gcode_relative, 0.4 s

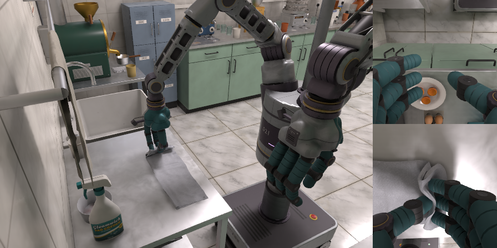R 701 -189 904, -1 -4 -100, 0 -100 4, 0, tips 0 -19 231, 37 0 232, 0 10 235, -37 4 232. L 517 490 1161, 0 0 -100, -100 0 0, 50, tips 0 40 232, 37 -38 235, 0 -38 234, -37 -38 235. Camera 1034 856 1695, -36 -78 -52, -91 42 0

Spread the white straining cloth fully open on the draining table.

T1 G91 G1 X-0.1 Y7.1 Z-15.9 A0.0 B0.0 C0.1 S7.9
T1 M100 (thumb) 0.0 -14.7 1.9
T1 M100 (index) 0.0 20.6 2.5
T1 M100 (middle) 0.0 16.5 1.9
T1 M100 (ring) 0.0 14.1 1.5
T2 G91 G1 X-0.8 Y0.5 Z0.1 A0.0 B0.0 C0.1 S49.6
